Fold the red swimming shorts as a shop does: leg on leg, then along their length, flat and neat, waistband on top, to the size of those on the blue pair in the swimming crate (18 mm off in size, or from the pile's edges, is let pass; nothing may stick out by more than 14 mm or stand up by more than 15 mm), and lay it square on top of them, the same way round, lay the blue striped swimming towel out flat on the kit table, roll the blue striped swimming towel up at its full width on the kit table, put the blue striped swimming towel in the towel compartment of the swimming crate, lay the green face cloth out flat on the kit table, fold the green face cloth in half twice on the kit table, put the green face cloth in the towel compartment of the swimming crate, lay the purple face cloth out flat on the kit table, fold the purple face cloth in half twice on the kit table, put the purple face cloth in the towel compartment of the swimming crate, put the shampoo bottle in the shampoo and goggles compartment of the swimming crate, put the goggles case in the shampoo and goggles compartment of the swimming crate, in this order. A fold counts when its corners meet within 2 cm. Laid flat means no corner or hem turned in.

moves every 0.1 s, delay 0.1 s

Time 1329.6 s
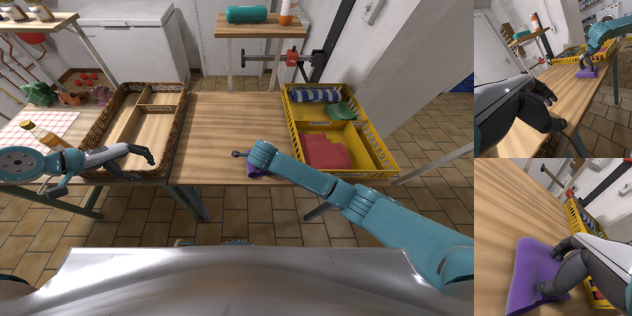C557 R524633338501600501544499590065t515507624i522587625m504587625e577590278 L428600308539592498450520416041t515481625i521425625m504425625e363531234 E500557

R501484501
R501483500500499500500t500504500i499497500m500499500
R502488497503495500500t500511500i499493500m501495499
R505493495506491499500t500502500i499500500m501498500
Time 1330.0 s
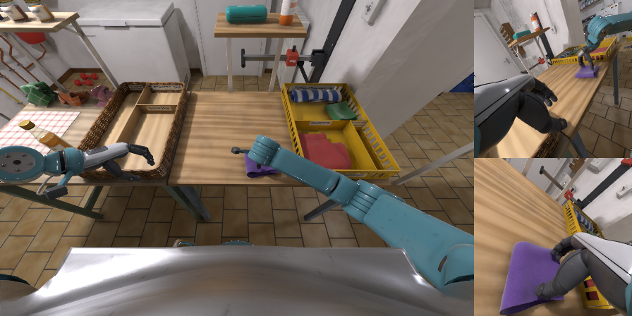C557 R525627338501600502542498591067t515506624i521587625m503589625e579588279 L428600308540592498450520416041t515481625i521425625m504425625e363530234 E500557

R510496491508489499500i500502500
R514497488508489499500m500501500
R517498485508489499500i500502500m500501500
R519498483508489499500t500498500
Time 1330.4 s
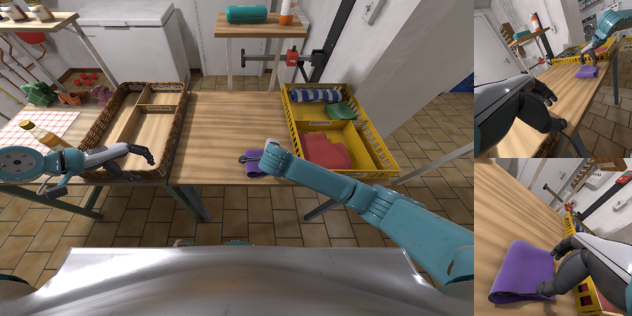C557 R529625335501599512530488595065t515507624i521587625m504587625e588588275 L428600308540592498450520416041t515481625i521425625m504425625e363530234 E500557

R522498481508489499500m500501500
R523498480507489498500t500498500i500501500m500502500e538484478
R522499481507489498500i500501500e536482478
R520499482508489499500t500498500i500502500e534481477
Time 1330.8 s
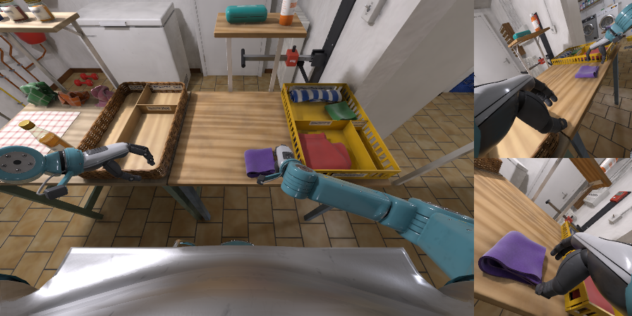C557 R538624327500597524513477596068t515505624i521588625m504589625e603584266 L428600308540592498450520416041t515481625i521425625m504425625e363531234 E500557

R518500484508488499500
R516500487507488499500m500501500
R512500490507489499500
R508500493507490499500
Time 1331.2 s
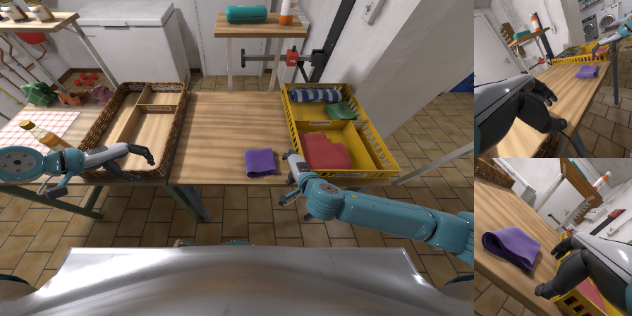C557 R545624321497594534496466594071t515504624i521590625m504590625e616575257 L428600308540592498450520416041t515481625i521425625m504425625e363531234 E500557

R504500496505493500500
hold
R500501500500500500500
hold
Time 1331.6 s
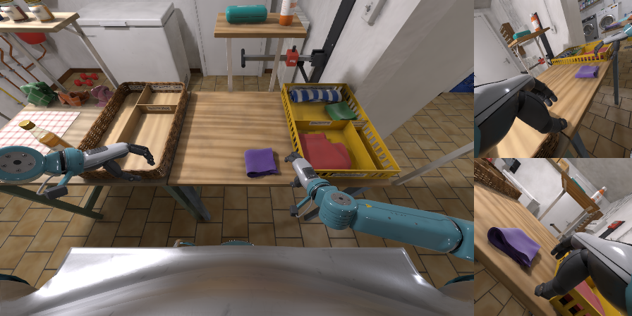C557 R547624319494591541487459590072t515503624i521590625m504590625e621571253 L428600308540592498450520416041t515481625i521425625m504425625e363531234 E500557

hold
hold
L512503504501501501500
L524505508503503502500
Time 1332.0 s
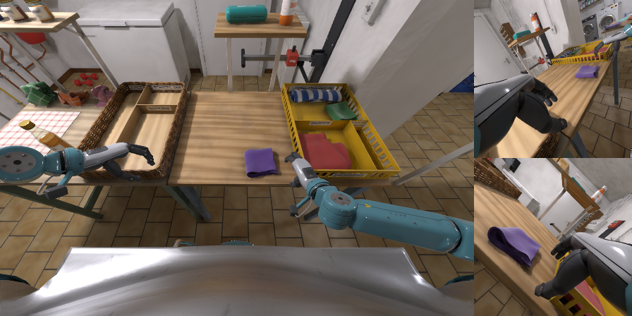C557 R547624319494591540487459590072t515503624i521590625m504590625e621571253 L428600308539592498450520416041t515481625i521425625m504425625e363531234 E500557

L530506511504504502500
L529506511504503503500
L529506510504503503500
L529506509504503502500
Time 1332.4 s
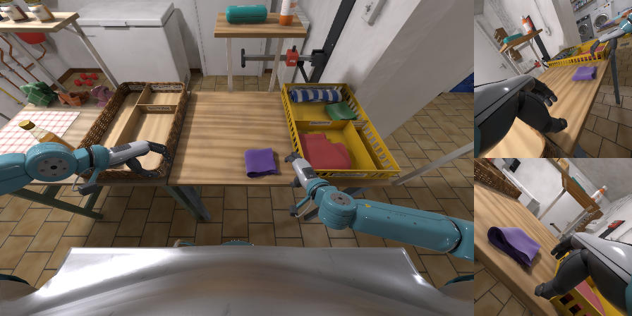C557 R547624319494591540487459591072t515503624i521590625m504590625e621572253 L440603313536593501445522420041t515481625i521425625m504425625e364537242 E500557

L529506509504504502500e508517525
L529506509504504503500e509517525
L529506510505503503500e510518524
L529507509504503502500
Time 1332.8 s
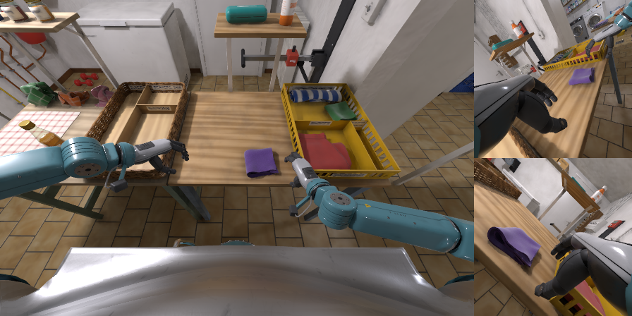C557 R547624319494591540487459590072t515503624i521590625m504590625e620572253 L453606317532595504440524424041t515481625i521425625m504425625e367545253 E500557

L528507508504503502500
L528506508504504503500
L529506508504504503500
L529506508504503503500
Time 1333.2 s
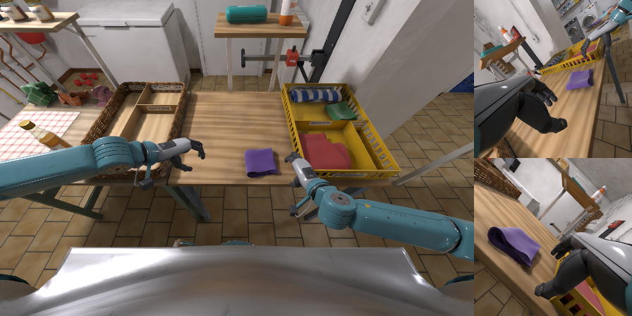C557 R547624319494591540487459591072t515503624i521590625m504590625e620572253 L465609321529595508435526429041t515481625i521425625m504425625e373553263 E500557

L529507507504503502500
L529507507504503502500
L530506508504502502500
L532506508503501501500
